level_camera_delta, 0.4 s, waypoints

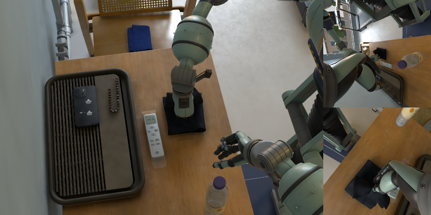R 77 1489 1013, -7 78 63, 8 63 -77, 0, tips 14 37 125, 24 49 125, 6 52 125, -10 43 55. L 151 1229 660, -74 68 0, -29 -32 -90, 25, tips 15 -27 124, 23 -66 125, 6 -67 125, -10 -40 66. Camera 1578, 0 83 56, 100 0 0

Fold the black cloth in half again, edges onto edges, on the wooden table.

R502534479521500504500t505539479i493482491m498484490r500500500 L500500500500500500499t500500500m500499500r500500500
